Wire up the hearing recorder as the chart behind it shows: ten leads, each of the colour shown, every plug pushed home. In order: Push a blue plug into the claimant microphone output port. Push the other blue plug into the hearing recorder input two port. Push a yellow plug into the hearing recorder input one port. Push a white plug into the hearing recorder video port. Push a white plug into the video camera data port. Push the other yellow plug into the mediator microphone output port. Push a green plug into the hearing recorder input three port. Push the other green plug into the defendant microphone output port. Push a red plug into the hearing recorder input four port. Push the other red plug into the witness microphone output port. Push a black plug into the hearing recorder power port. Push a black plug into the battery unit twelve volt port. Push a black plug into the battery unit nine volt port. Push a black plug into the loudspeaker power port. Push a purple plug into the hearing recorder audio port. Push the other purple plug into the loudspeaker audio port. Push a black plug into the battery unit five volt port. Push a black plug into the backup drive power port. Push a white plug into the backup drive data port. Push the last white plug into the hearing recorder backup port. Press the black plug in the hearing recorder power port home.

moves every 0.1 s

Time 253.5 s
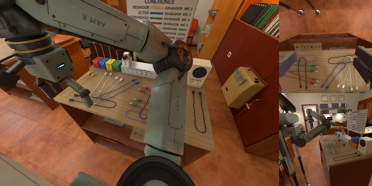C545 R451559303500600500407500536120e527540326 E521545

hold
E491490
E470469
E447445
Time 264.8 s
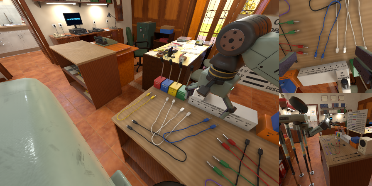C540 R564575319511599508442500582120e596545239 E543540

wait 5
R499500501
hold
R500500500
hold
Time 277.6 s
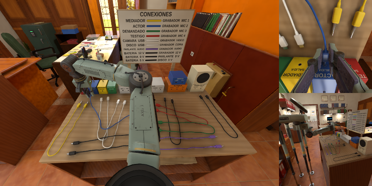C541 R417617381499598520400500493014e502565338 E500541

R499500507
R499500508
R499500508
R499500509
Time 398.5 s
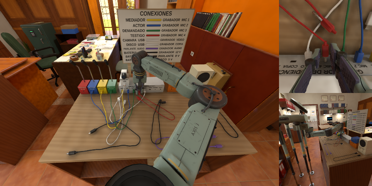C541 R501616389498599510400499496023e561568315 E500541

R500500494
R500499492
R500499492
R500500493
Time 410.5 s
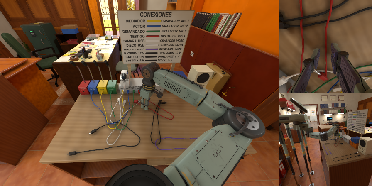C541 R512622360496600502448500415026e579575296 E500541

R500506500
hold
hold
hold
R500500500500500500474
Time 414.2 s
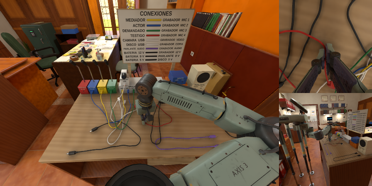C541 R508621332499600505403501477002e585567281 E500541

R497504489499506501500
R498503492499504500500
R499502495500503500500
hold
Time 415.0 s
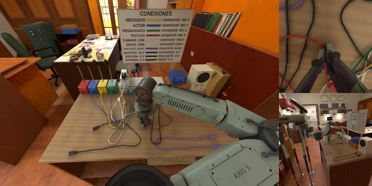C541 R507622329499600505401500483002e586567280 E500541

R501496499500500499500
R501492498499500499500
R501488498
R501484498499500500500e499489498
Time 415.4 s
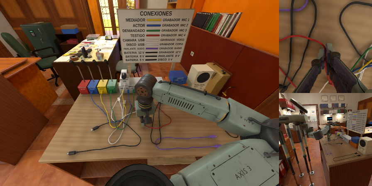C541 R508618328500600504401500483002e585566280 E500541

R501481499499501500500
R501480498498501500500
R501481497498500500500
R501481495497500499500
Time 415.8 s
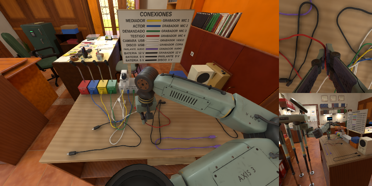C541 R508611327500600502401500484002e585562279 E500541

R502484493497501499500
R504492489497501499500
R505501484496501499500
R505506482496501499500
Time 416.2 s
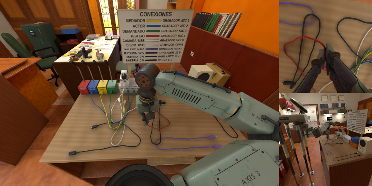C541 R510608321501600497401501485002e585560277 E500541

R504509484496501500500e503502490
R503512485496501500500
R502513485496500500500
R501514486497500499500
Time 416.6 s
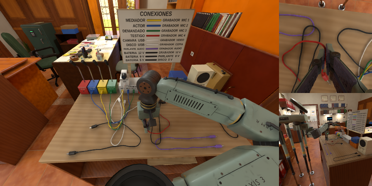C541 R511613315502600491401500486002e586561274 E500541

R500515487497500499500
R498516488497500500500
R498516489497500500500
R498514490
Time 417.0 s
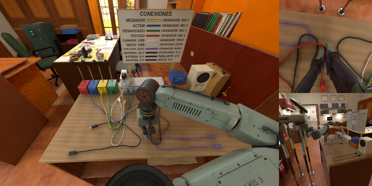C541 R510620310502599487401501486002e587564273 E500541

R499512492499500500500
R499509494499500500500
R500505496
hold
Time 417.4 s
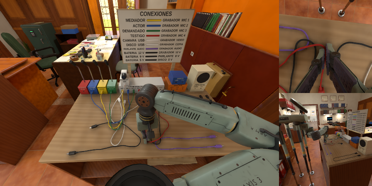C541 R510623308502599486401500486002e588566273 E500541

hold
hold
R500500500500500500526
hold
hold
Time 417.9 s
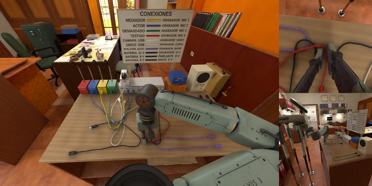C541 R510623308502599486401500486012e588566272 E500541

hold
hold
hold
hold
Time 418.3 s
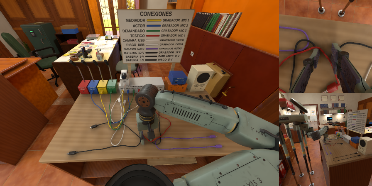C541 R510623308502599486401500486028e588566272 E500541

hold
R500499501
R499496501
R499490501
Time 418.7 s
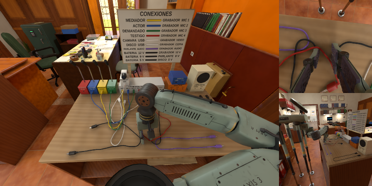C541 R510622308502599486401500486028e587566273 E500541

R500483502
R500478506501499500500e497488499
R500476512504498501500
R499481518507497502500
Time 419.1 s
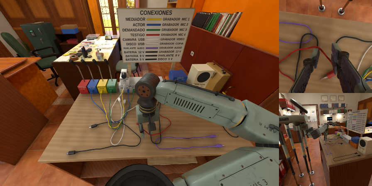C541 R510611312502600490401500484028e587561272 E500541

R500490523509495502500
R500497526510494502500
R500499529511494503500
R500499528511495503500e502508501
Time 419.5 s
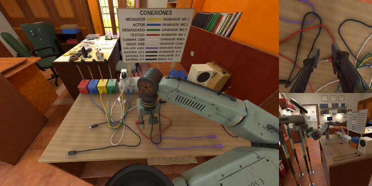C541 R510610323498600504403499476028e587564273 E500541

R500499526511495502500
R500499523510495502500
R500500518508496502500
R501499514506497501500
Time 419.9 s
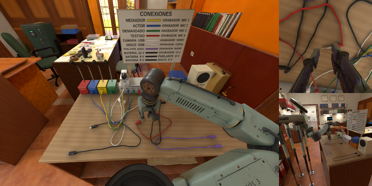C541 R510611332495598517405500470028e588568274 E500541

R500499508504498501500
R500500504503499501500
R500500502
hold
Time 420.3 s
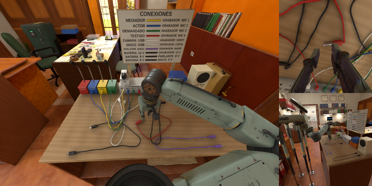C541 R510610333493598520405500469028e588570273 E500541

hold
R500501499500501500500
R499501499500503500500
R498501499500507500500
R496501499500510500500
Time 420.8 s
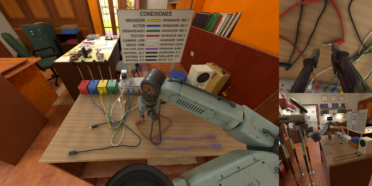C541 R509611333494598520404500473028e588569273 E500541

R495501499500513500500
R495501499500516500500e495484506
R495502499500518500500
R495502499500519500500
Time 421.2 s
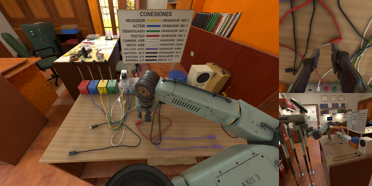C541 R507612333499598521400500495028e586564276 E500541

R494502498500519500500
R494501498500519500500
R495501499500518500500
R495501499500519500500e491484508
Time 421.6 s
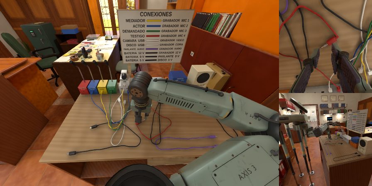C541 R505612332505598521402500522028e583558280 E500541

R495502499500519500500
R494502499500519500500
R494502499500519501500
R494502499500519500500
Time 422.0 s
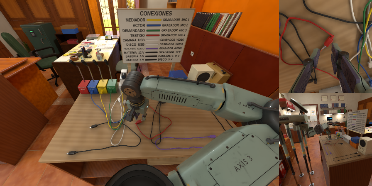C541 R503612332510598518412500548028e579551284 E500541

R494502498500519500500e492495514
R494501498500518500500e493504517
R494501498500519501500
R494501499500519500500
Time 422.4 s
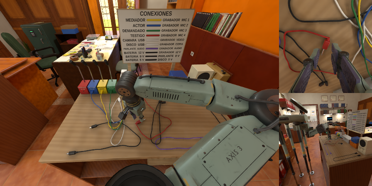C541 R500613331515598515428500570028e576551290 E500541

R494501499500518500500
R494502498500517500500
R496502498500515500500e495503511
R497501499500512500500e498513513
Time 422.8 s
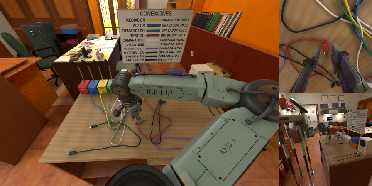C541 R498614330518598511448500585028e572548294 E500541

R498501500500508500500
R499500500500504500500
R499500499500502500500
hold
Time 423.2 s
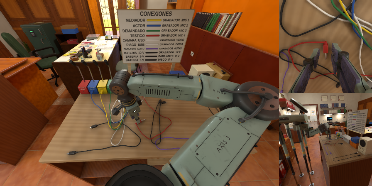C541 R497614330519598509455500589028e572551297 E500541

R500500500
hold
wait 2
R500503500
R500505500500499500500
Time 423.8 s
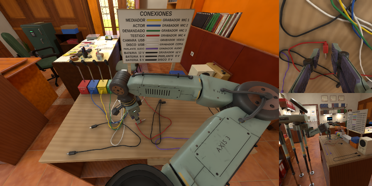C541 R497614330519598509455500589028e572551297 E500541

R500510500
R500513501500498500500
R500515501
R500515501
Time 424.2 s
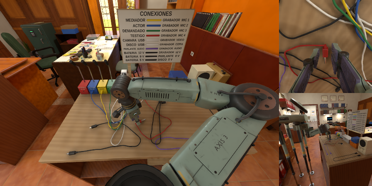C541 R497619330519598510453500588028e572553298 E500541

R500512500
R501507500
R501503500
hold
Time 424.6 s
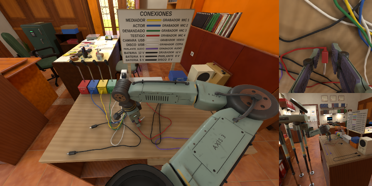C541 R497622330519598510453500588028e572555298 E500541

R500502500
hold
R500502500500500500481
hold
hold
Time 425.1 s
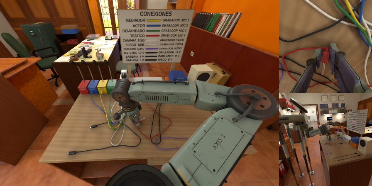C541 R497623330519598509453500588016e572555299 E500541

hold
hold
hold
hold
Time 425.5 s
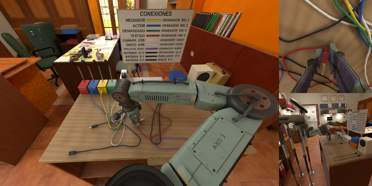C541 R497623330519598509453500588015e572555299 E500541

hold
hold
hold
R500498501500499500500
R500495501500498500500
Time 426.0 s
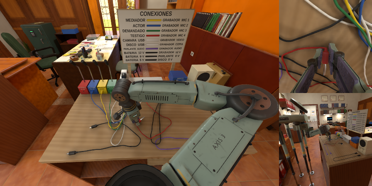C541 R497622330519598510452500588014e572555299 E500541

R499489502500497500500
R498483502500495500500
R498478503500493500500
R498475504500492500500
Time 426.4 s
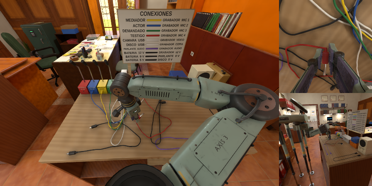C541 R497615331517598511445500584014e572553298 E500541

R498473505500492500500
R497474504500492500500
R497474505500492500500
R496475505500492500500
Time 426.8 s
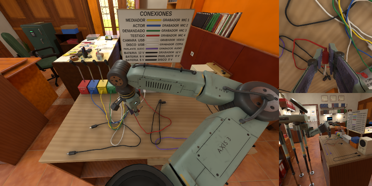C541 R496604333516598513436500577014e572551297 E500541

R495475506500491500500e495490501
R493476506500491500500
R492477507500491499500
R490478508501491499500
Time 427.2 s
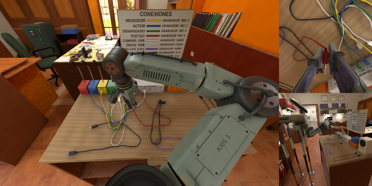C541 R493594336515598515426500568014e569548298 E500541

R487480509501491500500
R484482509500491500500
R482485509500491500500
R481487509501491500500
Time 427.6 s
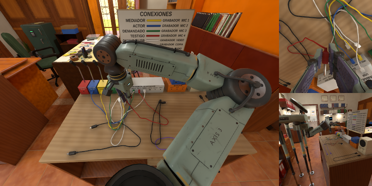C541 R486587340512598517418500558014e564545303 E500541

R479488510501491500500
R479489510501491499500
R478489510501491499500
R478488509501491500500
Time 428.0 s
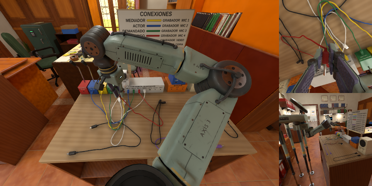C541 R477582344511597520412501547014e556543309 E500541

R479488509501491500500
R479488510501491500500e483493509
R479489510501491500500
R479488510501491500500
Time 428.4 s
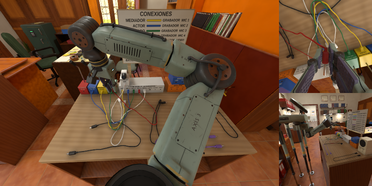C541 R468577348509597522406500535014e549540314 E500541

R482490509501492500500
R485493508501494500500
R490495505501496500500
R493496503500497500500
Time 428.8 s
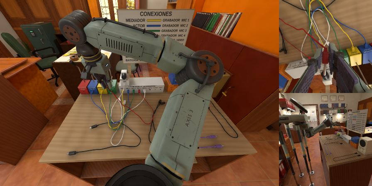C541 R462574350507597523404501527014e543539317 E500541

hold
R499500501
hold
hold
R497500500500499500500
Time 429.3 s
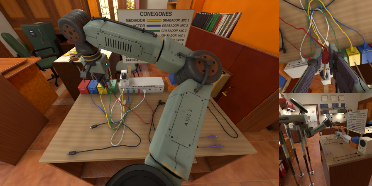C541 R462574351507597523403501526014e542539317 E500541

R494501501500497500500
R489502501500495500500
R485502502500493500500
R480502502500491500500
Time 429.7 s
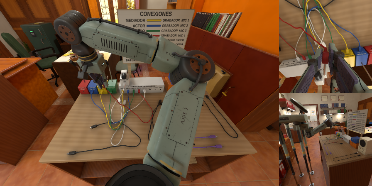C541 R457574352505597523402501518014e539540319 E500541

R476503502500490501500e484501508
R474503503499489501500
R475503503499489500500
R475503503500489500500
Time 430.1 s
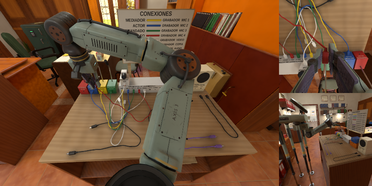C541 R446575353501597522400501502014e532541323 E500541

R475503503500489500500
R475502504500489501500
R475503504499489501500e481502507
R475504503500490500500
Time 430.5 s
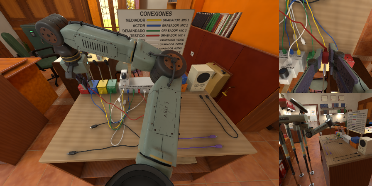C541 R436577354498598521401500487014e524542327 E500541

R475503503500490500500
R477505503500489500500
R478508504500489500500
R479511504500489501500
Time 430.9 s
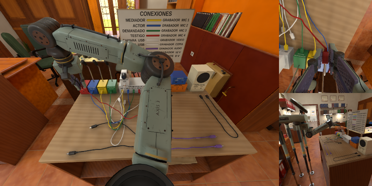C541 R426579356495598521404501471014e516544330 E500541

R480514503500489501500
R482516503500489500500
R483518503500489500500
R485520503500489500500e493510505
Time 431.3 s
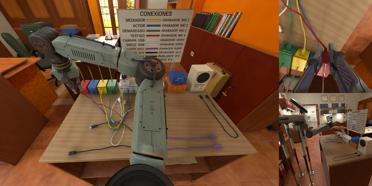C541 R418586357491598519410500457014e510550333 E500541

R489522503500490500500
R490523503500490501500
R490524503500490501500
R490525503500490500500
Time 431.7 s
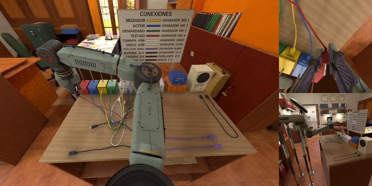C541 R414596358488598517417500444014e509555335 E500541

R490524502500491500500
R491521503500492500500e496510503
R493518503500493500500
R495512502500495500500
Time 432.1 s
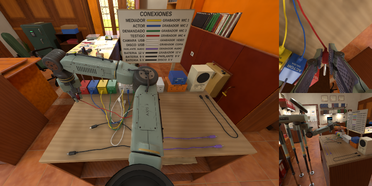C541 R411605359487598516424500435014e507560336 E500541

R498509501500496500500
R499504501
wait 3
R500500500
hold
R500501500500499500500
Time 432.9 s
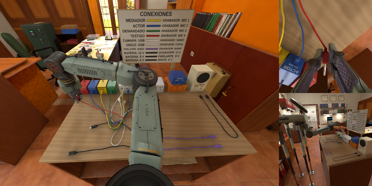C541 R410607360487598515426500433014e507562337 E500541

R501503500500498500500
R501505500500496500500
R502507499500494501500
R502509499500492501500
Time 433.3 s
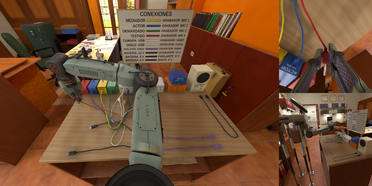C541 R411609359485598515430500429014e508564337 E500541

R503511500500491500500
R503512500500490500500
R502513499500490500500
R502514499500489500500e506508501
